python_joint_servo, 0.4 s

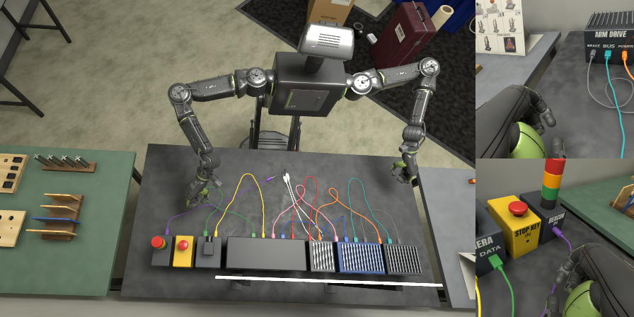R joints 85 78 -98 109 42 -63 115, 507 -438 97, 35 21 -91, 49 -87 -1, 5, tips 17 32 107, 18 62 107, 7 44 74, -10 40 66, -21 39 60. L joints 74 110 -90 127 54 -41 82, 366 451 117, 24 -30 -92, -78 -63 0, 5, tips 18 -32 107, 18 -61 108, 7 -44 74, -10 -40 66, -22 -39 60. Torso joints 407. Base. Camera 790 -334 1258, -40 5 -92, -1 100 6
right.servo_j([1.476, 1.369, -1.711, 1.908, 0.728, -1.106, 2.014])
right.gripper.move(0.005)
right.move_thumb(0.017, 0.032, 0.107)
right.move_index(0.018, 0.062, 0.107)
right.move_middle(0.007, 0.044, 0.074)
right.move_ring(-0.010, 0.040, 0.066)
right.move_little(-0.021, 0.039, 0.060)
left.servo_j([1.294, 1.916, -1.572, 2.224, 0.938, -0.713, 1.439])
left.gripper.move(0.005)
left.move_thumb(0.018, -0.032, 0.107)
left.move_index(0.018, -0.061, 0.108)
left.move_middle(0.007, -0.044, 0.074)
left.move_ring(-0.010, -0.040, 0.066)
left.move_little(-0.022, -0.039, 0.060)
torso.move(0.407)
base.move(0.000, 0.000, 0.000)

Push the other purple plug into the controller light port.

right.servo_j([1.423, 1.463, -1.705, 2.155, 0.745, -0.871, 1.695])
right.move_thumb(0.018, 0.033, 0.107)
right.move_index(0.018, 0.061, 0.107)
left.servo_j([1.295, 1.916, -1.573, 2.225, 0.937, -0.714, 1.440])
left.move_middle(0.006, -0.044, 0.073)
left.move_little(-0.021, -0.039, 0.059)
